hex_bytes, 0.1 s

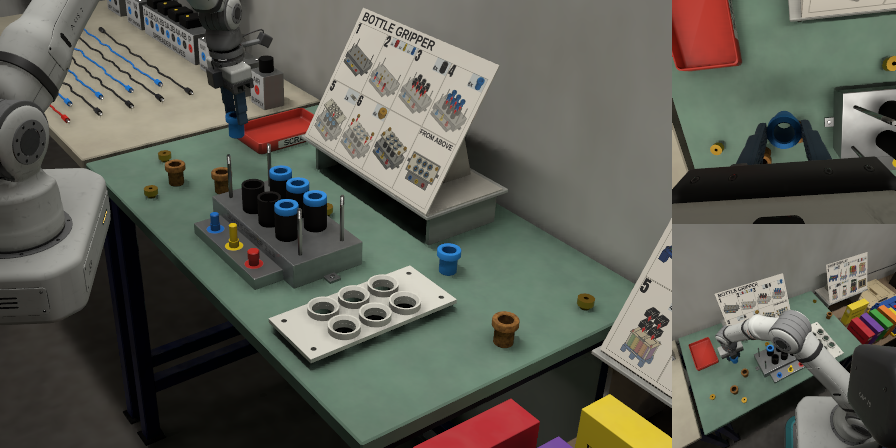R -205 755 1774, 8 99 6, 56 0 -83, 42. Base. Camera 1731, 0 50 87, 100 -1 0

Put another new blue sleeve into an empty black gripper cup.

7AA91E7D2800800800B40800800800
